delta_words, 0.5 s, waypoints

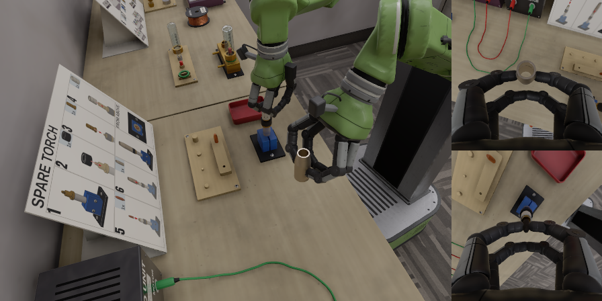R 50 493 547, -1 100 0, 64 0 76, 5, tips 19 -11 130, 18 10 131, -18 5 128, -18 -6 129. L 88 445 329, -49 83 -27, -48 0 88, 20, tips 18 17 131, 18 -20 131, -18 -5 131, -18 5 131. Base. Camera 640, -9 75 65, 99 12 0

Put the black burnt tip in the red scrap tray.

R right 3 up 1 away 20 ccw 64 close 5t500507495i500488492m500491494r500510494 L right 0 close 15t501492495i501512495m500512493r500488493 B500500500
